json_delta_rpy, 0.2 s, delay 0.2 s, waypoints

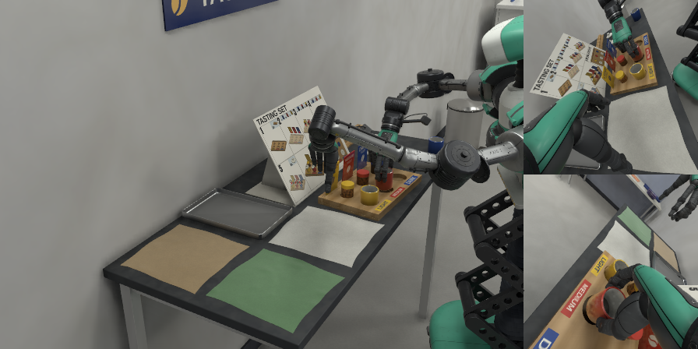R 434 -9 896, 1 0 -100, 38 93 0, 48, tips 15 15 124, 24 76 125, 6 78 125, -10 43 56, -22 42 51. L 595 307 1022, 0 0 -100, 0 100 0, 96, tips 15 12 123, 21 -106 124, 4 -106 125, -13 -107 122, -28 -104 102. Base. Camera 523 1688 1676, 16 -89 -42, -99 -17 -3

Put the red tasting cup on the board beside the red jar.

{"right": {"position": {"x": -1.8, "y": -0.2, "z": -2.7}, "rotation": {"roll": -0.3, "pitch": -0.9, "yaw": 0.0}, "grip": 0.34, "thumb": {"thumb_x": 0.9, "thumb_y": 20.8, "thumb_z": -3.6}, "index": {"index_x": -1.0, "index_y": -9.7, "index_z": -2.0}, "middle": {"middle_x": -0.2, "middle_y": -11.8, "middle_z": -2.8}, "ring": {"ring_x": 0.6, "ring_y": -1.2, "ring_z": 0.1}, "little": {"little_x": 0.4, "little_y": 0.0, "little_z": -0.1}}, "left": {"position": {"x": 0.0, "y": -1.1, "z": 0.2}, "rotation": {"roll": 0.0, "pitch": 0.0, "yaw": 0.6}}, "base": {"forward": 0.0, "left": -0.4, "turn_left": 0.0}}
